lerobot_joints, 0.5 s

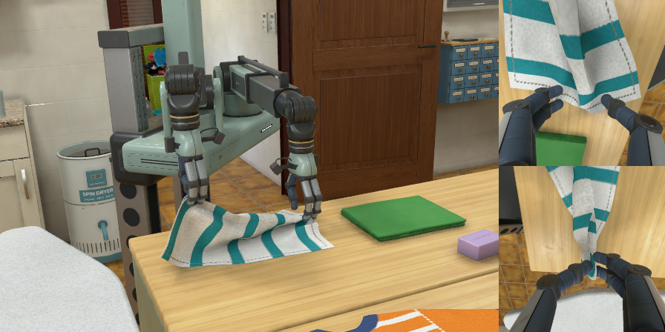R joints 62 103 87 0 -103 -23, 282 -608 1000, 0 0 -100, 78 -63 0, 0, tips 0 7 141, 12 24 146, -12 24 146. L joints -53 91 250 0 -90 12, 450 -370 896, 0 -1 -100, -75 66 -1, 56, tips 0 37 145, 12 -36 146, -12 -36 146. Torso joints 624. Camera 853 -1560 1404, -39 87 -30, 92 40 -4
{"right_j1.pos": 61.8, "right_j2.pos": 102.7, "right_j3.pos": 87.2, "right_j4.pos": -0.3, "right_j5.pos": -102.7, "right_j6.pos": -23.1, "right_grip.pos": 0, "right_thumb_x.pos": 0.0, "right_thumb_y.pos": 6.9, "right_thumb_z.pos": 140.8, "right_index_x.pos": 11.5, "right_index_y.pos": 23.7, "right_index_z.pos": 145.8, "right_middle_x.pos": -11.5, "right_middle_y.pos": 23.7, "right_middle_z.pos": 145.7, "left_j1.pos": -53.3, "left_j2.pos": 90.6, "left_j3.pos": 249.9, "left_j4.pos": 0.4, "left_j5.pos": -90.2, "left_j6.pos": 12.0, "left_grip.pos": 44, "left_thumb_x.pos": 0.0, "left_thumb_y.pos": 37.2, "left_thumb_z.pos": 145.4, "left_index_x.pos": 11.5, "left_index_y.pos": -35.8, "left_index_z.pos": 146.5, "left_middle_x.pos": -11.5, "left_middle_y.pos": -35.5, "left_middle_z.pos": 146.3, "t1.pos": 624.2}

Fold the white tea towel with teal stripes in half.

{"right_j1.pos": 61.7, "right_j2.pos": 102.6, "right_j3.pos": 86.5, "right_j4.pos": -0.3, "right_j5.pos": -102.6, "right_j6.pos": -23.1, "right_grip.pos": 0, "right_thumb_x.pos": 0.0, "right_thumb_y.pos": 19.4, "right_thumb_z.pos": 132.2, "right_index_x.pos": 11.5, "right_index_y.pos": 9.3, "right_index_z.pos": 141.5, "right_middle_x.pos": -11.5, "right_middle_y.pos": 8.8, "right_middle_z.pos": 140.7, "left_j1.pos": -54.7, "left_j2.pos": 88.5, "left_j3.pos": 246.7, "left_j4.pos": -0.1, "left_j5.pos": -87.6, "left_j6.pos": 12.0, "left_grip.pos": 45, "left_thumb_x.pos": 0.0, "left_thumb_y.pos": 37.3, "left_thumb_z.pos": 145.4, "left_index_x.pos": 11.5, "left_index_y.pos": -36.6, "left_index_z.pos": 146.5, "left_middle_x.pos": -11.5, "left_middle_y.pos": -35.8, "left_middle_z.pos": 146.3, "t1.pos": 624.2}
